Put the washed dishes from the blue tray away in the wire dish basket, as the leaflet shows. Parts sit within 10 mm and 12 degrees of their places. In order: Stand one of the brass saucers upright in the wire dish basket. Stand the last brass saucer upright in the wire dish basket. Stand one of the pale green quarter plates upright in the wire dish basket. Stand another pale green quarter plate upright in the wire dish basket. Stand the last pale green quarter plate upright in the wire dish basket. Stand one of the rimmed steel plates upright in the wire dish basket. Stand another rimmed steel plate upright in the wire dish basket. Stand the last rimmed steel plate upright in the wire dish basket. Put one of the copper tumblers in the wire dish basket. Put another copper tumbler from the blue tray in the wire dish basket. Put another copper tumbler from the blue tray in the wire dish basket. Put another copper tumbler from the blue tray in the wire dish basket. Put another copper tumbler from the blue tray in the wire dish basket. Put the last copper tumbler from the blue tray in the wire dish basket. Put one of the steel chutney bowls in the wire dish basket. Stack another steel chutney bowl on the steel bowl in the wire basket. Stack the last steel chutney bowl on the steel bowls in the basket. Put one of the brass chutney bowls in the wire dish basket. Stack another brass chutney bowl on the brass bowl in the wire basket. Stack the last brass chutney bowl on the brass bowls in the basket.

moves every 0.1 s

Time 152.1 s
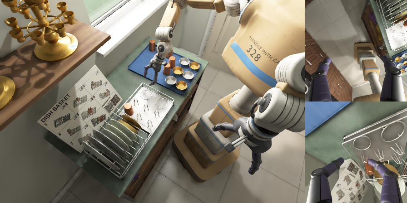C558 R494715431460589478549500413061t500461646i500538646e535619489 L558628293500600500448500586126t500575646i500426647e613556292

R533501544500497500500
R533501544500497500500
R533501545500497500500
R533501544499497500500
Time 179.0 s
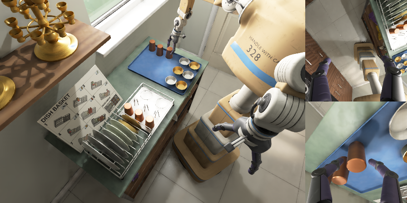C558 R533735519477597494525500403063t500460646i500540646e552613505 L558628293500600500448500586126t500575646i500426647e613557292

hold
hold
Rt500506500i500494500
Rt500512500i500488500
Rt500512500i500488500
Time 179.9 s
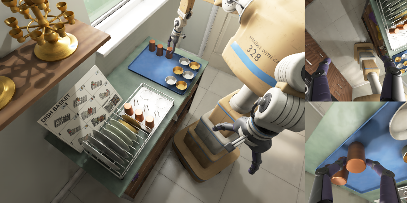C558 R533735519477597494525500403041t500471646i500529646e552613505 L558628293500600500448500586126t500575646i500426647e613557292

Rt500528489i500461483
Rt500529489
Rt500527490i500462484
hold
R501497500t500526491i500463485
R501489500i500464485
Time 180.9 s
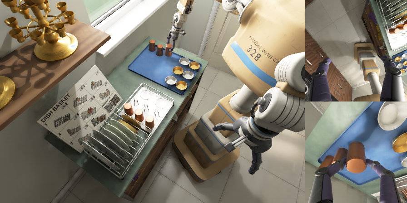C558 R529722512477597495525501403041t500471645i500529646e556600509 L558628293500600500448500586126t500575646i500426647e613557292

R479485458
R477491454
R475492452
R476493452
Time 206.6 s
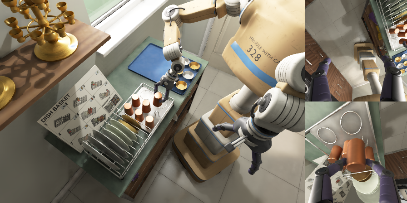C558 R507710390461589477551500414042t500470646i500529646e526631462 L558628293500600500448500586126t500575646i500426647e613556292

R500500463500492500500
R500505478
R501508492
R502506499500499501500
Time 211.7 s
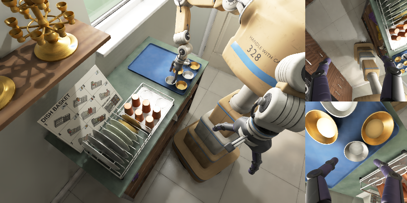C558 R533733451476597498508500400091t500446646i500553647e544625495 L558628293500600500448500586126t500575646i500426647e613557292

R502520500
R502522500
R501517500e498511491
R501509500
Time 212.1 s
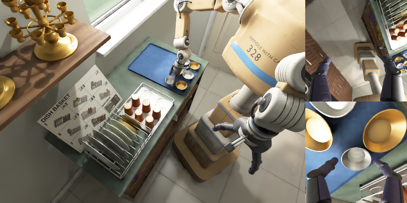C558 R533742451476597498508500400091t500446646i500553647e543631492 L558628293500600500448500586126t500575646i500426647e613556292

R501503500
R502500500
hold
Rt500509500i500494500
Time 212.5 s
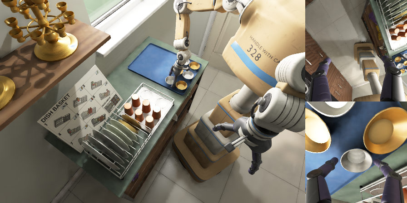C558 R533743451476597498508500400091t500446646i500553647e543631491 L558628293500600500448500586126t500575646i500426647e613556292

Rt500514500i500488500
Ri500488500
Rt500499500i500498500
Rt500499500i500497500
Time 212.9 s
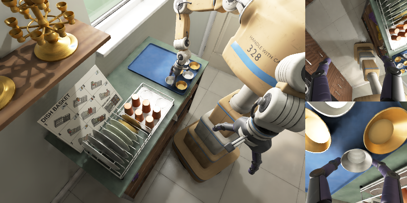C558 R533743451476597498508500400075t500454646i500546647e543631491 L558628293500600500448500586126t500575646i500426647e613556292

hold
Rt500504500i500494500
Rt500505500i500493500
Rt500506500
Ri500493500
hold
R501497500
R501489500
R500479499
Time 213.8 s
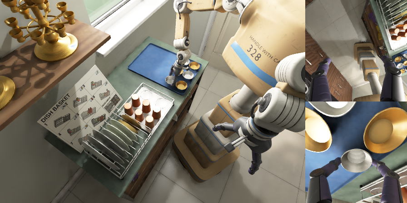C558 R533742451476597498508500400072t500456646i500544647e543630492 L558628293500600500448500586126t500575646i500426647e613556292

R496469495500499500500
R490463491500497500500
R479468484500495500500
R469476477501493500500
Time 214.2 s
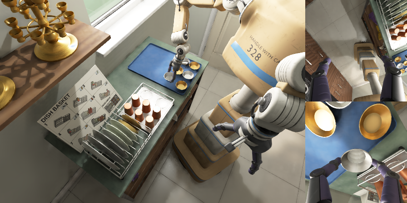C558 R527728447476597497512499401072t500456646i500544647e541623494 L558628293500600500448500586126t500575646i500426647e613556292

R462484472501491500500
R460492471500491500500
R459495470500491500500
R459495470500491500500e481506470
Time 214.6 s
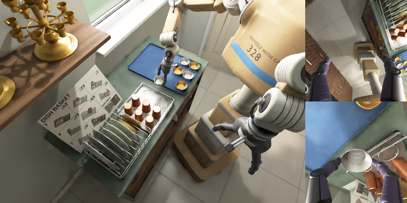C558 R510724435477597494525500403072t500456646i500544647e535625485 L558628293500600500448500586126t500575646i500426647e613556292

R460495471500491501500
R462495472500491501500
R468499476501492500500
R474502480500493501500
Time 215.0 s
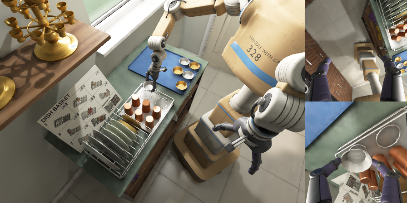C558 R493724423478597491538500408072t500456646i500544647e528627472 L558628293500600500448500586126t500575646i500426647e613556292

R486506488500496501500
R496508496
R500505500
hold
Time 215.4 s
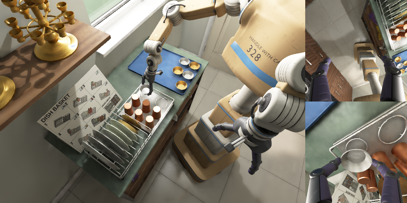C558 R488727420478597490541500409072t500456646i500544647e527630468 L558628293500600500448500586126t500575646i500426647e613556292

hold
R502498499
hold
hold
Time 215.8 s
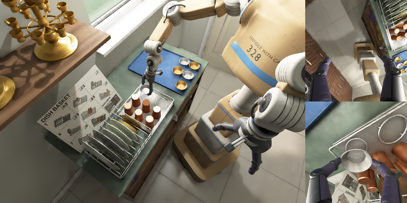C558 R488727420478597490541500409072t500456646i500544647e527630468 L558628293500600500448500586126t500575646i500426647e613556292

R502508500
R503518500
R503522499
R503521499
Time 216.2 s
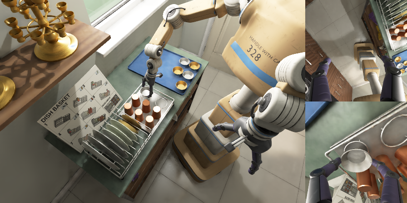C558 R489734420478597490541500409072t500456646i500544647e528633465 L558628293500600500448500586126t500575646i500426647e613556292

R502514499
R502507500t500504500i500495500
Rt500501500i500498500
R502499500t500499500i500501500
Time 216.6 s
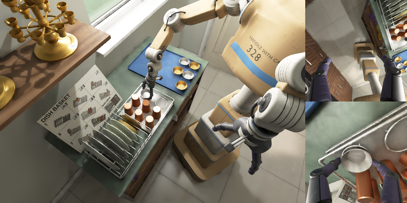C558 R489739420478597490541500409072t500456646i500544647e529636463 L558628293500600500448500586126t500575646i500426647e613556292

Rt500497500i500503500
Rt500495500i500505500
Rt500493500i500507500
R501498500t500495500i500505500
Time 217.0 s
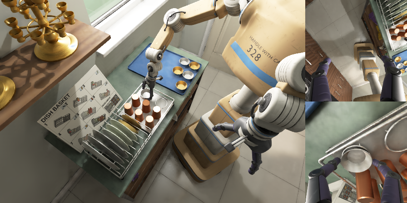C558 R489739420478597490541500409082t500450646i500549647e529636463 L558628293500600500448500586126t500575646i500426647e613556292

hold
hold
hold
hold
R502488500
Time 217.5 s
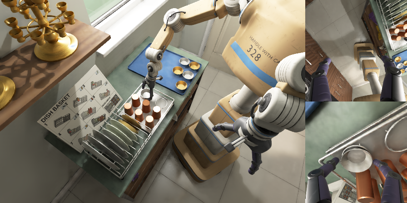C558 R489739420478597490541500409087t500448646i500552647e529636463 L558628293500600500448500586126t500575646i500426647e613556292

R504477501
R514470507500502498500
R525471514501505495500
R536480520501507493500e502486521
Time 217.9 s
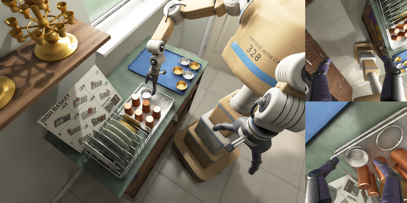C558 R496728424481598492537499407087t500448646i500552647e529630471 L558628293500600500448500586126t500575646i500426647e613556292

R544491525502508491500
R548497527502509490500
R548499527501510490500t500499500i500501500
R548499527501510490500
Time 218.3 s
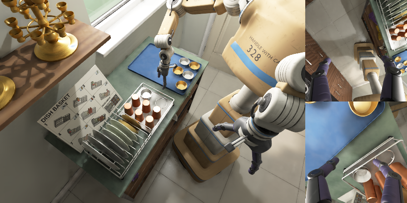C558 R516727435493600495523497403088t500447646i500552647e533627481 L558628293500600500448500586126t500575646i500426647e613556292

R549499527502509490500
R549499527502509490500
R548499527502509491500t500499500
R547499527501509491500
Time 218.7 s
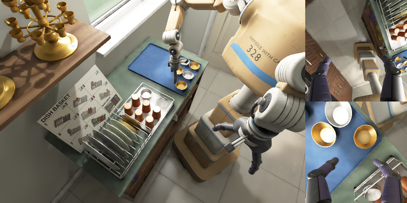C558 R537727447506600498509497400089t500447646i500552647e538624490 L558628293500600500448500586126t500575646i500426647e613556292

R547499527501509491500
R546499527501509491500
R546500526501509491500i500501500
R540502522501508492500
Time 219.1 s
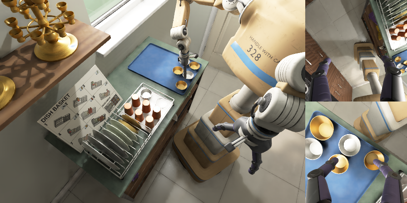C558 R557727459519598498495499400090t500446646i500553647e544619498 L558628293500600500448500586126t500575646i500426647e613557292

R532504519501506493500
R520508511
R509510505500501499500
R503507501
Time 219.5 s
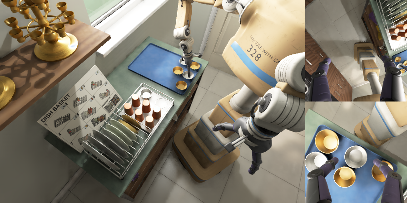C558 R564731463524597498491500400090t500446646i500553647e546619499 L558628293500600500448500586126t500575646i500426647e613557292

hold
R501499499500500500500
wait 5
R501499499
hold
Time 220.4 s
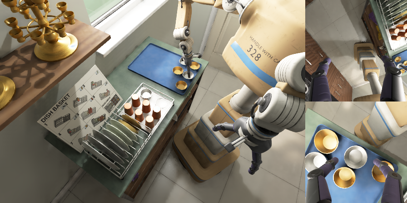C558 R564732463524597497491500400090t500446646i500553647e546620499 L558628293500600500448500586126t500575646i500426647e613557292

hold
hold
R502507500
R503516500
R503521501501500500500e496516490
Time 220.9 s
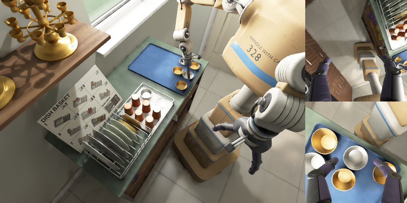C558 R564735463524597497491500400090t500446646i500553647e546623498 L558628293500600500448500586126t500575646i500426647e613557292

R502521500
R501516499
R502509500
R502503500
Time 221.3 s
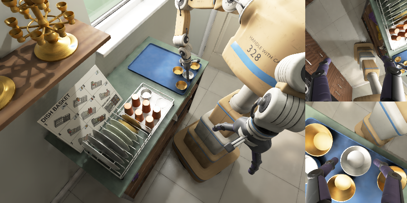C558 R564743463524597498491500400090t500446646i500553647e545628495 L558628293500600500448500586126t500575646i500426647e613557292

R502500500
hold
Rt500506500i500495500
Rt500512500i500489500
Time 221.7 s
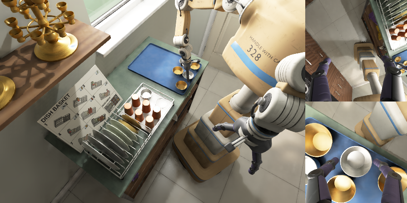C558 R564743463524597498491500400085t500449646i500551647e545628495 L558628293500600500448500586126t500575646i500426647e613557292

Ri500489500
Rt500507500i500496500
Rt500494500
Rt500497500i500493500
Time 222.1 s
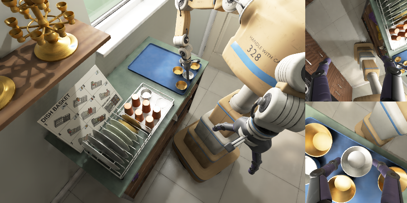C558 R564743463524597498491500400076t500453647i500546647e545628495 L558628293500600500448500586126t500575646i500426647e613557292

hold
Rt500504499i500492499
Rt500506499i500493499
hold
Rt500506500i500493499
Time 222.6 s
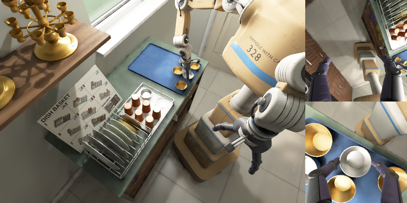C558 R564743463524597498491500400072t500453646i500542647e545628495 L558628293500600500448500586126t500575646i500426647e613557292

R501497500
R501489500
R499479498500501500500
R492471494500505500500
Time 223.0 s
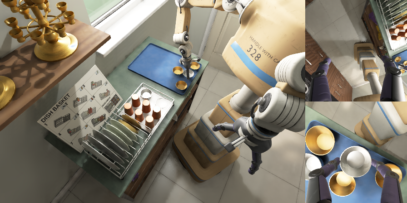C558 R563737463524597498489501401072t500453646i500542646e545625496 L558628293500600500448500586126t500575646i500426647e613557292

R484468490500510500500
R476476486500514500500
R469486482500517500500
R468493481500517499500
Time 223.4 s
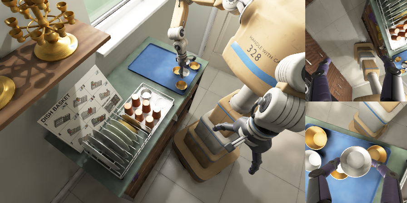C558 R552729456523597493468500405072t500453646i500542646e544620497 L558628293500600500448500586126t500575646i500426647e613557292

R468494481500517500500
R468494480500518500500
R469495481500518500500
R467494480500518500500
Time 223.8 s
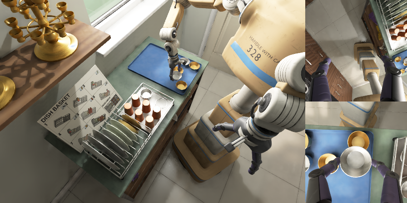C558 R537727448521597487443501418072t500453646i500542646e540622493 L558628293500600500448500586126t500575646i500426647e613556292

R468494481500517501500
R469494481500517501500
R468494481500518501500e489504485
R468494481500518500500e488504483
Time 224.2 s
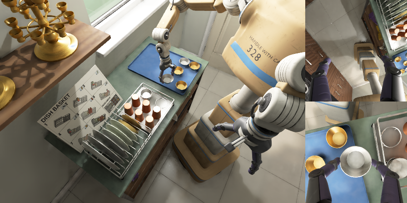C558 R522725439516597482424501435072t500453646i500542646e536624488 L558628293500600500448500586126t500575646i500426647e613556292

R469494481500517501500
R469494480500518501500
R468493481500518501500
R468493481500517501500
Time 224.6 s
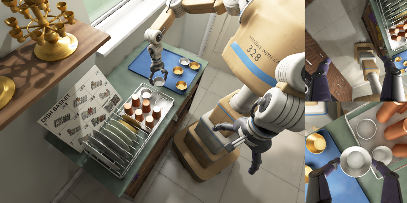C558 R508723431511597478409500458072t500453646i500542646e532626481 L558628293500600500448500586126t500575646i500426647e613556292

R469494481500517500500
R469494481500518500500
R470494481501517501500
R474497483501515501500
